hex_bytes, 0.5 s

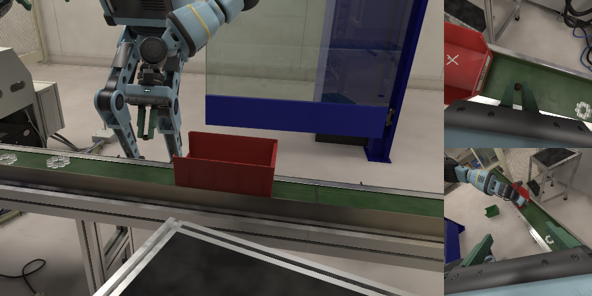R -475 86 1061, 71 60 -37, -54 12 -83, 110. L -187 379 839, -7 87 -48, -99 -1 13, 15. Camera 912, 1 44 90, 100 -2 0

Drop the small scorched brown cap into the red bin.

801800801800800800000A242BA6E68CF790686FD9
